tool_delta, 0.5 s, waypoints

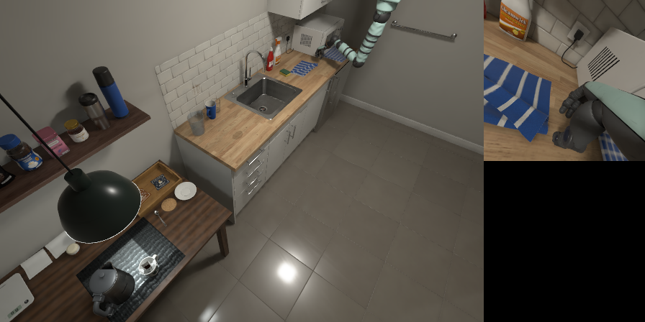R 773 1157 2338, 1 100 0, -56 1 83, 35, tips 15 22 125, 23 71 125, 5 72 125, -13 72 122, -33 72 109. Base. Camera 1397, -1 77 64, 100 1 0

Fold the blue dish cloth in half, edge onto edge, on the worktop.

R539517536506500488494t500504500i500498500m500498500r500496500l501496500 B500500500
